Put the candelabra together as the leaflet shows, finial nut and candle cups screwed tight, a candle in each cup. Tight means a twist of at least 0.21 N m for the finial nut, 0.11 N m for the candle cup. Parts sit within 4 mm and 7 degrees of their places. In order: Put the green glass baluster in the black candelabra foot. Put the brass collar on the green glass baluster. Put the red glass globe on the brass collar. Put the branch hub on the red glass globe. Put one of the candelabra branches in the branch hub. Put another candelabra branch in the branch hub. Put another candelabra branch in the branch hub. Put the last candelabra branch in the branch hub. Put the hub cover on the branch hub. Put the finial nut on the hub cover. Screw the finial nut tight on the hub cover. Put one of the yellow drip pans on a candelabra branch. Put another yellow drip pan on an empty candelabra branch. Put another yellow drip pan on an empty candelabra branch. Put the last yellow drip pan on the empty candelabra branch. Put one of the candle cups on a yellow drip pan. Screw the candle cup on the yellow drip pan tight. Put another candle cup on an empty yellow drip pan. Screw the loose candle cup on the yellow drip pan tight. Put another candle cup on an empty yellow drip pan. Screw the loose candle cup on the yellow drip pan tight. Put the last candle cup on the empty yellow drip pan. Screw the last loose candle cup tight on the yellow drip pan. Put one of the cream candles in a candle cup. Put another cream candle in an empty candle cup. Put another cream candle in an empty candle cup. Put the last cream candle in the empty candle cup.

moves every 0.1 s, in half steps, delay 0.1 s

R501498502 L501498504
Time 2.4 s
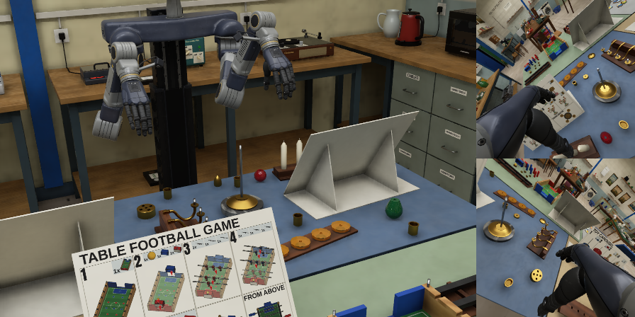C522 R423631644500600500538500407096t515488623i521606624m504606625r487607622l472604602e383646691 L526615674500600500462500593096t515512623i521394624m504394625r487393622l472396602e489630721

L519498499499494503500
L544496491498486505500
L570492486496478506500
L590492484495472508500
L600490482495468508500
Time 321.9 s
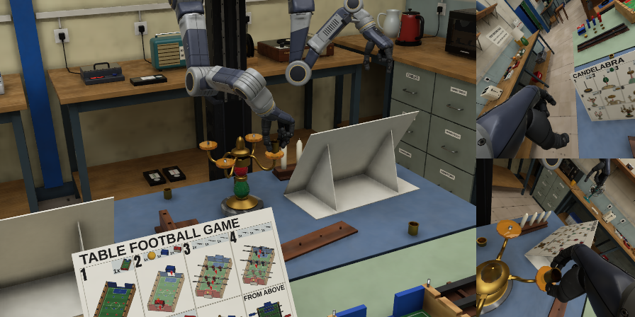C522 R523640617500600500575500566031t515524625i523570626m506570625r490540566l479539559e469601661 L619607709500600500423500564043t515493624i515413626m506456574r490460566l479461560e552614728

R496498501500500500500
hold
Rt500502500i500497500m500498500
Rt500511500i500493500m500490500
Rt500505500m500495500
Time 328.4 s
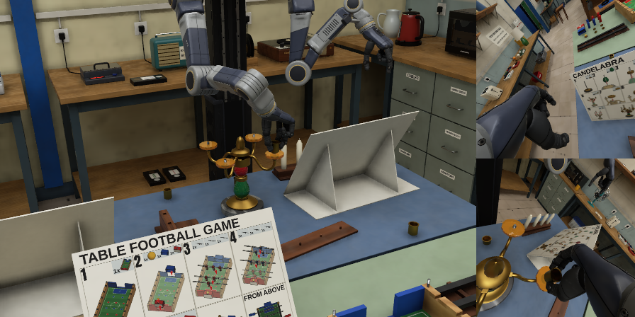C522 R523640617500600500570500571021t515527624i524563625m506562625r490540565l479540559e470601660 L619607709500600499423500564043t515493624i515413626m506456574r490460566l479461560e552614728

R499498503500510500500m500493497r500500497l501501498
R499498503500534500500i498491497l501500498
R499498503500562500500r500500497l500500498
R499500503500588500500
R500500504500604500500r500500497l500500498
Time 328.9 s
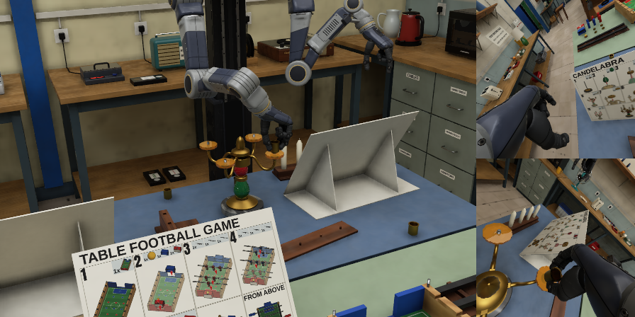C522 R523640617500600500590500544020t515528624i524564625m506562625r491540560l479540554e468605665 L619607709500600500423500564043t515493624i515413626m506456574r490460566l479461560e552614728

R500498504498608501500
R501500504498608501500t502518495r499501498l500501498
R501500502500606500500
R501498502499604498500
R501500502498604501500t504518495r500502499l500501499e498508550
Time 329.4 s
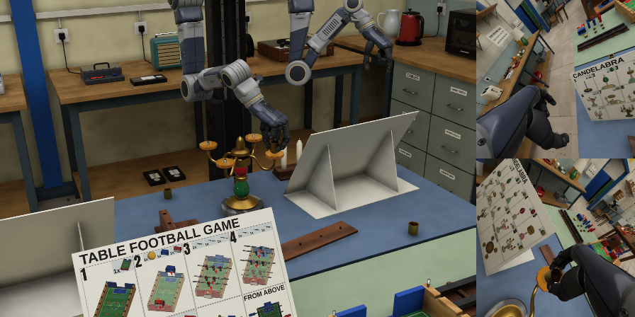C522 R523640617500600501590501456020t514528624i523563625m506562625r490541557l479541552e462614689 L619607709500600499423500564043t515493624i515413626m506456574r490460566l479461560e552614728

R501500502498604501500e516502535
R501498502498604501500e531498518
R501500504498604501500
R501500504500606500500
R501500502501610502500
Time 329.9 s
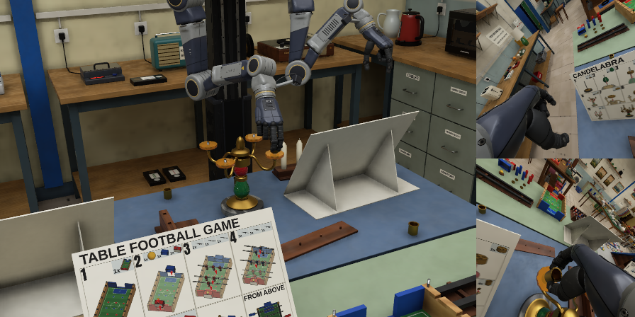C522 R523640617500600500513500401020t514528624i523563625m506562625r490542556l478542551e466614696 L619607709500600499423501564043t515493624i515413626m506456574r490460566l479461560e552614728

R501500502501610502500e590472467
R501498504499606503500
R501498504499586503500
R501498504501562502500
R501498502503534501500
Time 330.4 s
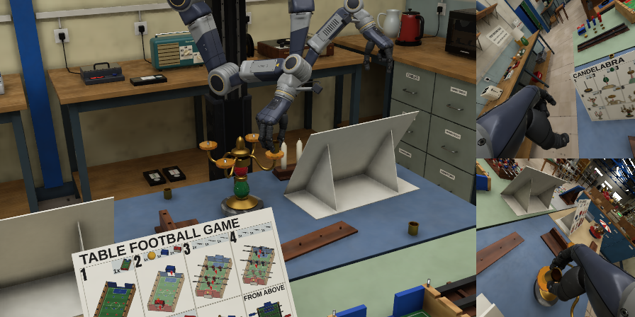C522 R523640618500600499422500437020t514528624i524563625m506563625r490542556l478542551e486608689 L619607709500600499423500564043t515493624i515413626m506456574r490460566l479461560e552614728

hold
R501498502500500500500
hold
Rt503511497i499494498m500495498
R501498502500498500500t501503500i500498500m500499500
R501498502500490500500t500499500i500501500m500501500
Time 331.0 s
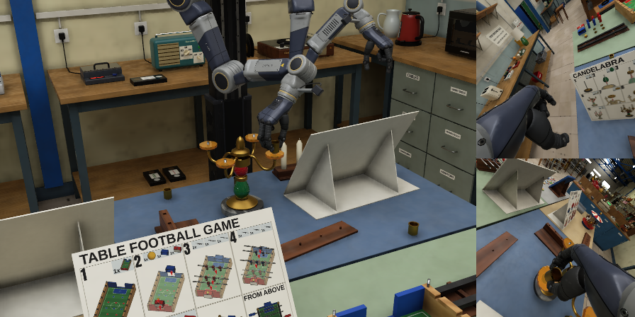C522 R523640618500600500417500444020t514528624i524564625m506563625r490542556l478542551e490605687 L619607709500600499423500564043t515493624i515413626m506456574r490460566l479461560e552614728

R501498502500470500500t500498500i500502500m500502500
R499500503500446500500t500497500i500503500m500503500
R498500501502418499500t500496500i500503500m500503500
R498500501502398499500
R496500501500392500500
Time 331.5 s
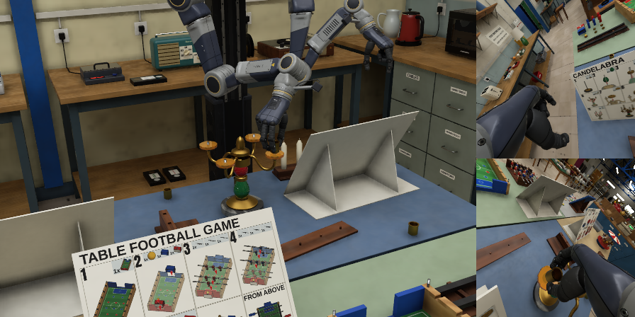C522 R523640618500600500445500416028t514525625i524568626m506567626r490542556l478542551e481610691 L619607709500600499423500564043t515493624i515413626m506456574r490460566l479461560e552614728

R496500501500392500500m500502500r500498502l500499501
R498498501499392498500t501500500r500498506l500499503
R498498501499394498500l500499503e460506507
R498500501499396498500i500501500m501500500l501498506e472502487
R498500501499396498500r500500502l500499503e481498467
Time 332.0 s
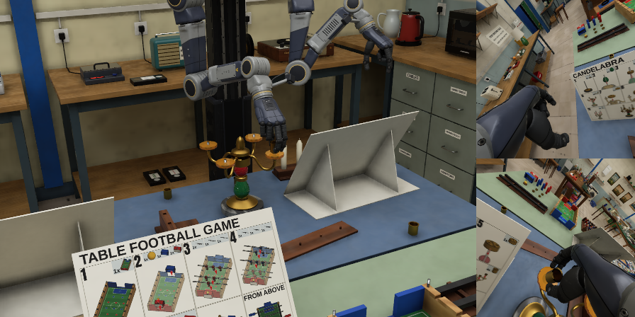C522 R523640618499600500543501410031t515523624i524569626m506570626r490540561l478541554e464615697 L619607709500600499423500564043t515493624i515413626m506456574r490460566l479461560e552614728

R498500501499394498500r500500502l500500503
R496500500502392499500r500500502l500500502
R498500501502390499500r500500502e513480413
R498498501502390499500r500500502
R496498500502390499500t500501500l501500501
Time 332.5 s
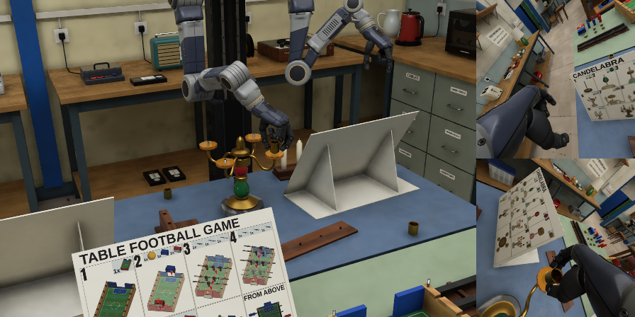C522 R524640618500600499599500489032t515523624i524570626m507569626r490540564l478539559e464612682 L619607709500600499423500564043t515493624i515413626m506456574r490460566l479461560e552614728

R496498501502392499500
R496496501503410501500
R497496503503432501500
R497498503502462499500
R497498503500486500500
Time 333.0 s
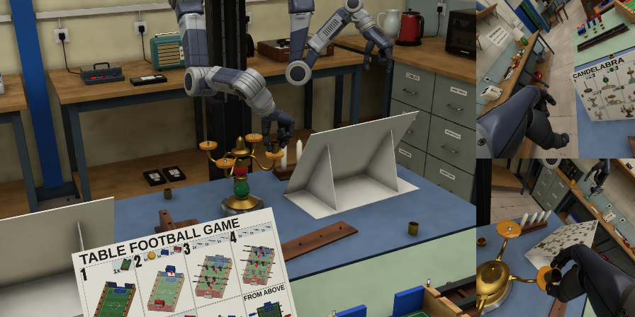C522 R523640617500600500571500570031t515524624i524570626m507569626r490540566l479539560e469601660 L619607709500600500423500564043t515493624i515413626m506456574r490460566l479461560e552614728

hold
hold
Rt500504500i500496500m500496500
Rt500511500i500489500m500494500
Rt500505500i500494500m500494500
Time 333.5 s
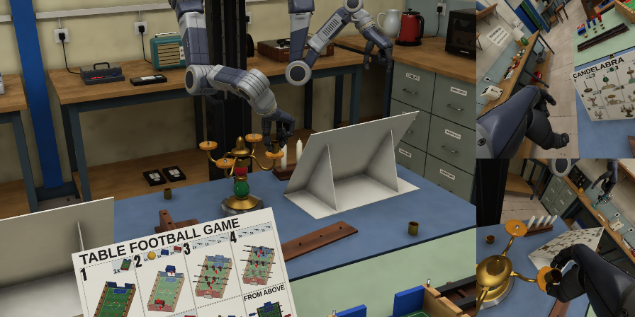C522 R523640618500600500567500574029t515525625i524569626m507569626r490540566l479539560e469600659 L619607709500600499423500564043t515493624i515413626m506456574r490460566l479461560e552614728

Rt500499500i500493500m500494500
Rt500506498i499495499m500498499
Rt501514497i499493498m499496498r500500498l500500498
Rt502522494i498492497m499494497r500500497
Rt502522494i498491497m499493497l501500497
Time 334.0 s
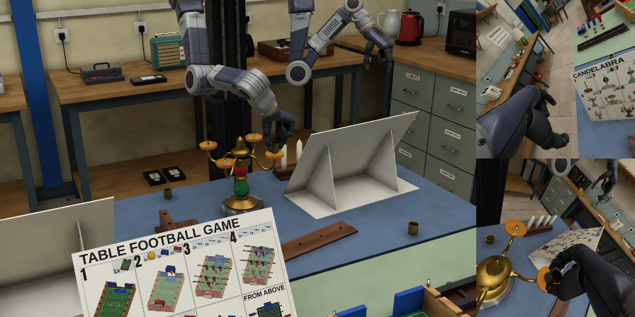C522 R523640618499600500567500574022t515526625i524563626m506563625r490540565l479539559e469600659 L619607709500600499423500564043t515493624i515413626m506456574r490460566l479461560e552614728

R498500501500504500500i498490497m500493497r500500497
R501500502500522500500r500500497l501500498
R501500502500548500500r500500497l500500498
R501500502499576498500t503520494r500500497l500500498
R499500503497598499500
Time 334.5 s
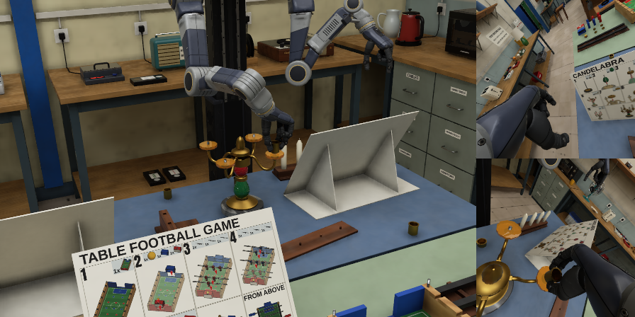C522 R523640617499600500579500561020t514528625i524563626m506563625r490540561l479539555e468603662 L619607709500600499423500564043t515493624i515413626m506456574r490460566l479461560e552614728

R499498503498606501500r500501497l500501498
R501500502500608500500
R501500502500610500500
R501500502500610500500r499501499l500501498
R501500502498608501500
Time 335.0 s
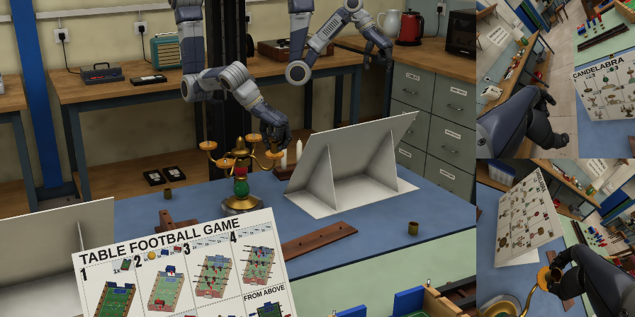C522 R523640617499600501597501478020t514528625i524563626m506564625r491541557l479540553e462613686 L619607709500600499423500564043t515493624i515413626m506456574r490460566l479461560e552614728

R501500502498604501500e506506547
R501500502498604501500t505519494m500492497r500502499l500501500e523500532
R499500503498604501500
R499500503498606501500
R501500502499608503500
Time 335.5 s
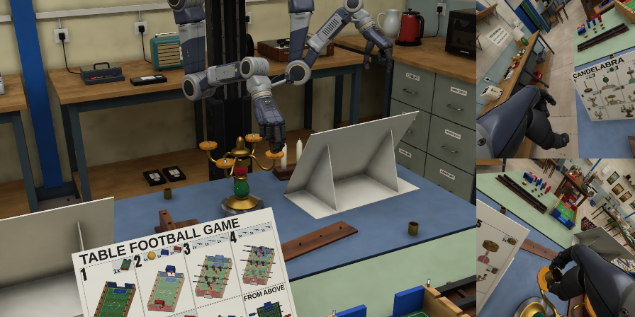C522 R523640618501600501524500403020t514529624i524563626m506564625r490543556l478542551e464614696 L619607709500600499423501564043t515493624i515413626m506456574r490460566l479461560e552614728

R501500502501608502500e581480466
R499500503501608502500
R500500504501596502500
R500498504501574502500
R500498504501544502500i498489496
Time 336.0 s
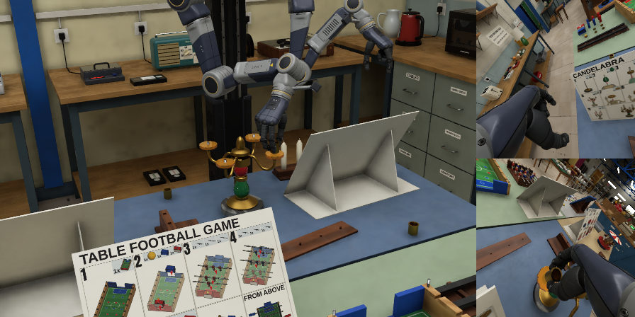C522 R523640617501600499432500426020t514529624i524563626m506564625r490543556l478542551e483609688 L619607709500600499423500564043t515493624i515413626m506456574r490460566l479461560e552614728

R499498503501518502500
hold
hold
R499500503502498499500t504517495i498490497m499493497
R499500503500492500500t502508499i499495499m500497499
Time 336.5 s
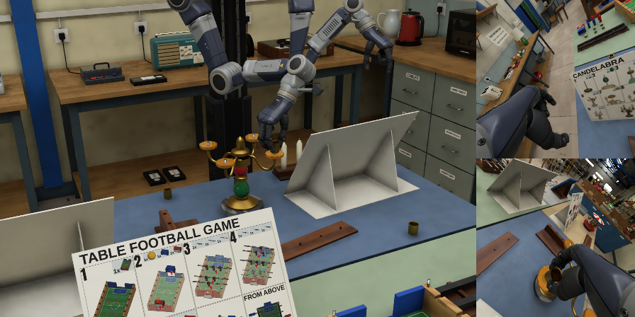C522 R523640618500600499419499442020t514529624i525563626m506564625r490543556l478542551e488606686 L619607709500600499423500564043t515493624i515413626m506456574r490460566l479461560e552614728

R499500503500472500500t500499500i500501500m501500500
R498498501500448500500t500498500i500502500m501502500
R498500501502420499500t500497500i500502500m500503500
R498500501502400499500t500497500i500503500m500504500
R498500501499392498500t500497500i500505500m500504500r500499502l500499501
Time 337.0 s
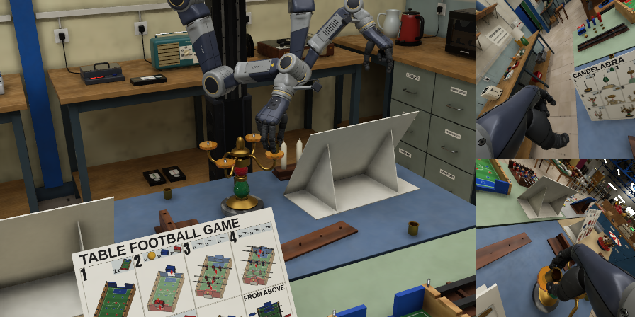C522 R523640618500600501447500415025t515526625i525566626m507566626r490543556l478542551e479611689 L619607709500600499423500564043t515493624i515413626m506456574r490460566l479461560e552614728

R498500501499392498500r500500504l501498505
R498498501499394498500t500499500i499502500m500501500r500499503l500499503
R498498501499396498500r500498506l501499505e460506507
R498498501499412498500r500498505l500499504
R497500499499434498500t501501500r500500503
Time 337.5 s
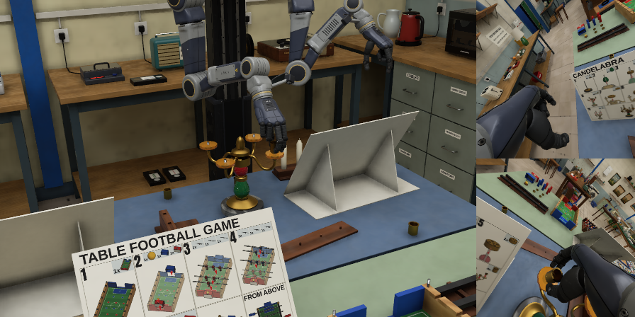C522 R523640618499600501544501410032t514523625i524570626m507570626r490542561l478540555e463615696 L619607709500600499423500564043t515493624i515413626m506456574r490460566l479461560e552614728

R500500500499462498500r500500502
Rr500500502l501500501
R497498503500498500500
hold
Rt500504500i500494500m500496500
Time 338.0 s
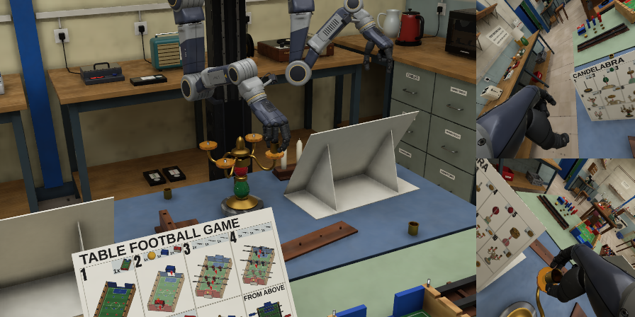C522 R523640617500600500570500429031t515524625i524570626m507570626r490541565l479539559e462615695 L619607709500600499423500564043t515493624i515413626m506456574r490460566l479461560e552614728

Rt500506500i500492500m500489500
Rt500506500i500492500m500494500
Rt500500499i500494499m500494499
R498500501t500508498m499497498
Rt501515496i499494498m499494497r500500497l500500498
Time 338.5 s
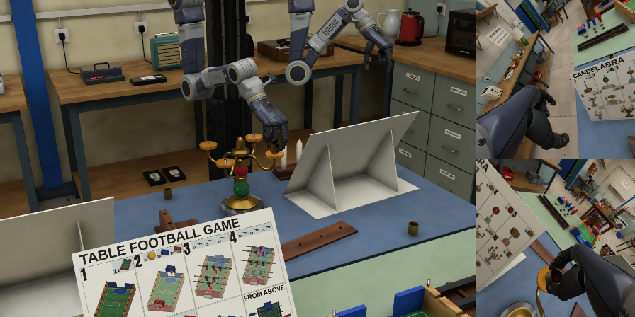C522 R523640617500600500570500428022t515526625i524562626m507564626r490541566l479539559e462615695 L619607709500600499423500564043t515493624i515413626m506456574r490460566l479461560e552614728

R496498501500502500500t501518495i499493497m499493497
R496498501500520500500t501515496i499495498m500495498r500500497l501500497
R498500501500542500500t500513497m500494498r500500497
R498500501500564500500t501513497l501501498
R496498501500584500500i498494498r500500497l500500498
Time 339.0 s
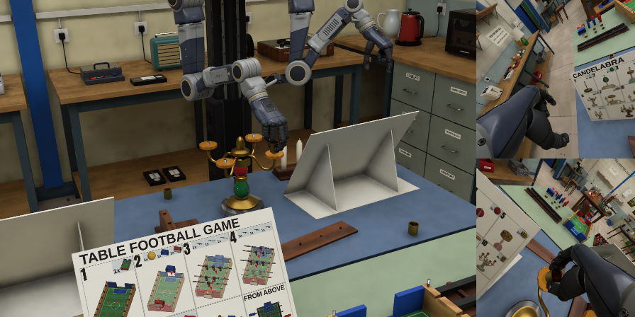C522 R523641617500600501552500415020t515528624i524562625m506564626r490541562l479539556e462615696 L619607709500600499423500564043t515493624i515413626m506456574r490460566l479461560e552614728

R496500501500592500500t502514496i498493498m500493497l500500498
R498500501498594501500t502515496i498492498m500492497r500501497l500500498
R497500503498594501500t502517495i498491497m499491496l500501498
R497498503500594500500r500501498l500501498
R497500503502594499500r499501498
